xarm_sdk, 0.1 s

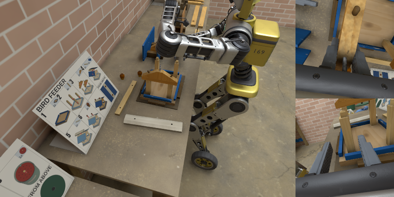R 323 -14 109, -9 100 -1, 100 9 0, 48. L 381 86 235, 0 0 -100, -9 100 0, 24. Base. Camera 136 1004 794, 26 -64 -72, -93 -37 0
right.set_servo_cartesian([322.5, -14.3, 108.6, -176.0, -89.4, 91.4])
right.set_gripper_position(370)
left.set_servo_cartesian([381.1, 86.0, 235.1, -179.9, 0.2, -175.1])
left.set_gripper_position(182)
base.move(0.0, 0.0, 0.0)

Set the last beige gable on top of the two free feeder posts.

right.set_servo_cartesian([322.3, -14.3, 108.5, -176.3, -89.4, 91.7])
left.set_servo_cartesian([377.2, 85.8, 209.0, -179.8, 0.3, -175.0])
left.set_gripper_position(0)
base.move(-0.2, -0.1, 0.0)
